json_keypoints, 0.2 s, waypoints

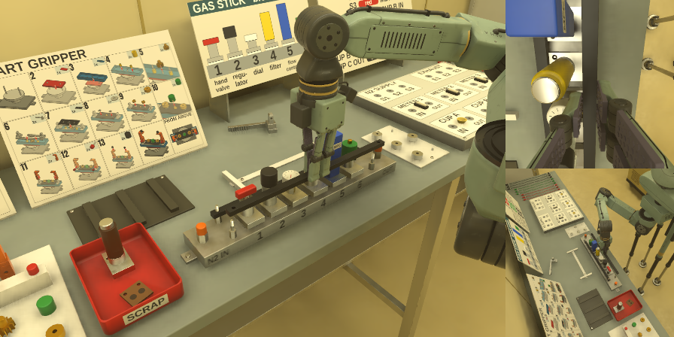R 559 8 106, -1 0 -100, -100 1 1, 13. Base. Camera 96 460 526, 69 -47 -55, -58 -81 -4
{"arm": {"points": [559.4, 8.2, 226.4, 575.4, 8.0, 106.3, 542.1, 8.5, 106.5]}, "base": [0.0, 0.0, 0.000]}

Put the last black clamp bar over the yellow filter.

{"arm": {"points": [565.6, 8.2, 214.6, 578.7, 8.1, 94.5, 552.2, 8.5, 94.6]}, "base": [-0.1, -0.1, 0.000]}
